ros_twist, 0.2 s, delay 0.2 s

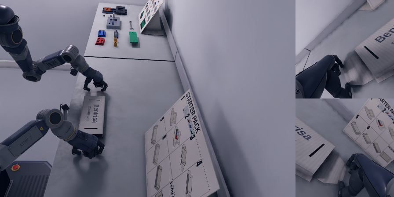R 458 -183 852, 0 0 -100, 100 2 0, 35, tips 15 12 111, 15 81 112, 6 44 74, -10 40 66, -21 39 60. L 446 232 856, 0 0 -100, -100 -2 0, 35, tips 15 -12 111, 15 -81 112, 7 -43 75, -10 -40 67, -22 -39 60. Base. Camera 571 -805 1634, 12 78 -61, 99 -7 10

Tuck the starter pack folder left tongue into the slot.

right_twist: {linear: {x: 0.001, y: 0.000, z: -0.011}, angular: {x: 0.00, y: 0.00, z: 0.00}}
right_gripper: {position: 0.035}
right_thumb: {thumb_x: 0.000, thumb_y: 0.000, thumb_z: 0.000}
right_index: {index_x: 0.000, index_y: 0.000, index_z: 0.000}
right_middle: {middle_x: 0.000, middle_y: 0.000, middle_z: 0.000}
right_ring: {ring_x: 0.000, ring_y: 0.000, ring_z: 0.000}
right_little: {little_x: 0.000, little_y: 0.000, little_z: 0.000}
left_twist: {linear: {x: -0.001, y: 0.001, z: -0.009}, angular: {x: 0.00, y: 0.00, z: 0.00}}
left_gripper: {position: 0.035}
left_thumb: {thumb_x: 0.000, thumb_y: 0.000, thumb_z: 0.000}
left_index: {index_x: 0.000, index_y: 0.000, index_z: 0.000}
left_middle: {middle_x: 0.000, middle_y: 0.000, middle_z: 0.000}
left_ring: {ring_x: 0.000, ring_y: 0.000, ring_z: 0.000}
left_little: {little_x: 0.000, little_y: 0.000, little_z: 0.000}
cmd_vel: {linear: {x: 0.000, y: 0.000}, angular: {z: 0.00}}
